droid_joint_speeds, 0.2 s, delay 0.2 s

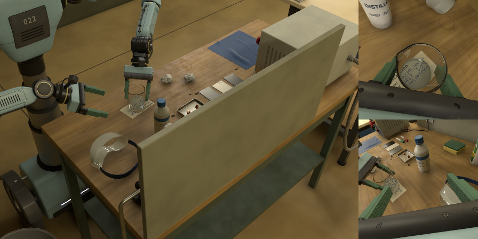R joints 66 34 -86 116 -147 33 -140, 444 58 166, 44 78 -44, 87 -49 -1, 110. L joints 53 77 -85 124 59 -25 8, 390 241 58, 46 -52 -72, -74 -68 1, 71. Torso joints 305. Camera 1423 -476 1108, -54 49 -68, 66 75 2

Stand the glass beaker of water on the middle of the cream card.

[0.00, 0.00, 0.00, 0.00, 0.00, 0.00, 0.00, 0.00, 0.01, 0.00, 0.00, 0.01, 0.03, 0.00, 0.00, 0.00, 0.000]
